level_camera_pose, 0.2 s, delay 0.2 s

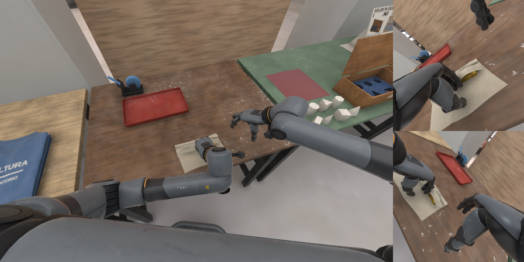R 199 533 380, 0 100 0, -69 0 73, 86, tips 17 -5 124, 28 97 124, 6 98 124, -13 41 67. L 42 615 322, -3 99 10, 37 10 -92, 27, tips 17 -25 123, 25 -68 125, 6 -68 124, -13 -40 67. Base. Head 6 54. Camera 634, 0 81 58, 100 0 0
R550633345500600500431500573086t500500500i500500500m500500500r500500500 L511654330497599510537510408027t500500500i500500500m500500500r500500500 B500500500 E500500

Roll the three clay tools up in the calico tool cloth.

Ri500500501 L510655330496599509537510407024t500497500i500503499r500500499
